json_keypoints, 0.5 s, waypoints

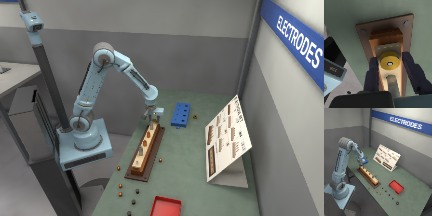R 447 -72 950, 0 0 -100, 84 -55 0, 37. Base. Camera 129 -1042 1734, 31 77 -56, 92 -38 -1
{"arm": {"points": [447.6, -71.7, 1070.2, 423.0, -56.2, 950.2, 471.2, -87.6, 950.1]}, "base": [0.0, 0.0, 0.000]}

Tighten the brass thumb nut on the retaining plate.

{"arm": {"points": [446.9, -90.2, 1070.4, 421.9, -104.6, 950.4, 471.7, -75.9, 950.4]}, "base": [-0.1, 0.0, 0.000]}
